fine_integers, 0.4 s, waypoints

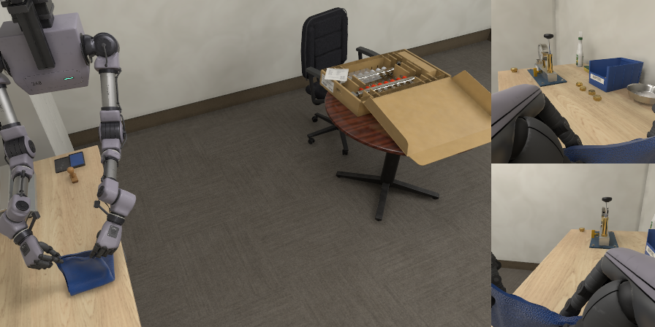R 646 -69 130, 11 62 -77, 98 4 17, 1, tips 15 30 125, 20 46 124, 5 45 63, -12 43 56, -28 40 50. L 654 49 132, 10 -63 -77, -98 5 -17, 1, tips 14 -29 125, 20 -46 124, 5 -45 63, -12 -43 56, -28 -40 51. Base. Camera 1688 397 1322, -74 17 -65, 25 97 -4
64601,-6946,12993,-17850,-19760,-8083,80,1503,2964,12462,2032,4621,12413,500,4467,6275,-1176,4268,5558,-2775,4012,5049,65365,4925,13168,17681,-19813,8055,83,1448,-2931,12460,2027,-4566,12399,500,-4463,6292,-1175,-4262,5564,-2777,-4025,5078,0,0,0

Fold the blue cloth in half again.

64169,-6713,12908,-17813,-19775,-8218,0,1607,4420,12065,1934,3441,11930,500,4467,6275,-1176,4268,5558,-2775,4012,5049,64853,5197,13082,17668,-19870,8168,0,1634,-4333,12091,1929,-3482,11908,500,-4463,6292,-1176,-4262,5564,-2777,-4025,5078,0,0,0
